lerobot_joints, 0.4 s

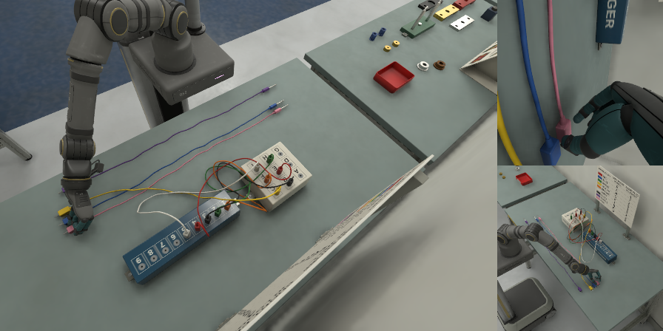R joints 62 54 3 82 -54 -16 -19, 410 -522 20, 2 -70 -71, 100 3 -1, 11, tips 12 23 104, 13 57 106, 5 36 62. Torso joints 578. Base. Camera 804 -329 747, -33 36 -87, 62 78 10
{"j1.pos": 61.5, "j2.pos": 54.2, "j3.pos": 3.5, "j4.pos": 82.4, "j5.pos": -54.1, "j6.pos": -16.3, "j7.pos": -19.0, "grip.pos": 14, "thumb_x.pos": 12.4, "thumb_y.pos": 22.5, "thumb_z.pos": 104.4, "index_x.pos": 12.7, "index_y.pos": 56.5, "index_z.pos": 105.7, "middle_x.pos": 5.2, "middle_y.pos": 36.2, "middle_z.pos": 61.9, "t1.pos": 578.5, "forward.pos": 0.0, "left.pos": 0.0, "turn_left.pos": 0.0}

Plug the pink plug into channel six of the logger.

{"j1.pos": 60.4, "j2.pos": 56.1, "j3.pos": 2.3, "j4.pos": 81.2, "j5.pos": -51.9, "j6.pos": -17.1, "j7.pos": -20.4, "grip.pos": 14, "thumb_x.pos": 12.5, "thumb_y.pos": 22.7, "thumb_z.pos": 104.4, "index_x.pos": 12.6, "index_y.pos": 56.2, "index_z.pos": 105.7, "middle_x.pos": 5.1, "middle_y.pos": 36.3, "middle_z.pos": 61.2, "t1.pos": 578.5, "forward.pos": 0.0, "left.pos": -0.2, "turn_left.pos": 0.0}
